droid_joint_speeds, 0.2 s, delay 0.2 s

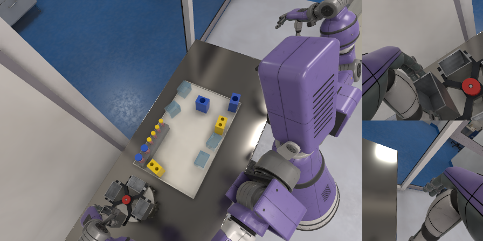R joints 6 65 65 115 71 -106 12, 323 -517 283, 0 0 -100, 96 -27 0, 96, tips 15 -12 123, 21 106 124, 4 106 125, -12 107 122. L joints 138 94 -103 88 85 -73 5, 419 568 213, -11 -3 -99, -97 -20 11, 64, tips 15 -7 125, 24 -86 126, 6 -86 125, -10 -42 56. Torso joints 466. Base. Camera 150 319 1030, 34 -25 -91, -76 -64 -11

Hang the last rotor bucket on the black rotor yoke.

[0.00, 0.00, 0.01, 0.00, 0.00, -0.01, 0.00, 0.00, 0.000, 0.000, 0.000, 0.000, 0.000, 0.000, 0.000, 0.000, 0.000, 0.000, 0.000, 0.000, -0.04, -0.03, -0.03, -0.05, 0.02, 0.08, -0.02, 0.49, 0.000, 0.000, 0.000, 0.000, 0.000, 0.000, 0.000, 0.000, 0.000, 0.000, 0.000, 0.000, 0.000, 0.000, 0.000, 0.00]
